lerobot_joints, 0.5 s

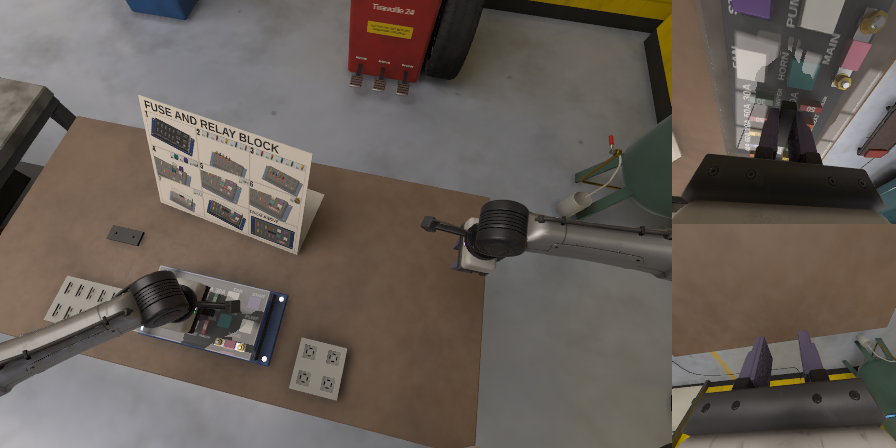R joints 48 68 -83 126 58 -74 -4, 338 -311 1003, 0 0 -100, 91 -41 0, 35. L joints 51 57 -95 117 52 -69 -46, 350 266 939, 1 0 -100, -91 41 0, 15. Torso joints 537. Base. Head -11 69. Camera 215 -11 1660, 36 -7 -93, -20 -98 0
{"right_j1.pos": 48.0, "right_j2.pos": 67.6, "right_j3.pos": -83.1, "right_j4.pos": 125.6, "right_j5.pos": 57.9, "right_j6.pos": -73.8, "right_j7.pos": -4.4, "right_grip.pos": 37, "left_j1.pos": 51.3, "left_j2.pos": 57.2, "left_j3.pos": -94.6, "left_j4.pos": 117.3, "left_j5.pos": 51.9, "left_j6.pos": -68.5, "left_j7.pos": -45.7, "left_grip.pos": 16, "t1.pos": 536.6, "forward.pos": 0.0, "left.pos": 0.0, "turn_left.pos": 0.0, "pan.pos": -11.3, "tilt.pos": 68.7}

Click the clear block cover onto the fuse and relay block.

{"right_j1.pos": 48.0, "right_j2.pos": 67.6, "right_j3.pos": -83.1, "right_j4.pos": 125.6, "right_j5.pos": 57.9, "right_j6.pos": -73.8, "right_j7.pos": -4.4, "right_grip.pos": 37, "left_j1.pos": 51.5, "left_j2.pos": 57.1, "left_j3.pos": -94.5, "left_j4.pos": 117.3, "left_j5.pos": 52.6, "left_j6.pos": -69.0, "left_j7.pos": -46.0, "left_grip.pos": 35, "t1.pos": 537.0, "forward.pos": 0.0, "left.pos": 0.0, "turn_left.pos": 0.0, "pan.pos": -11.4, "tilt.pos": 68.7}
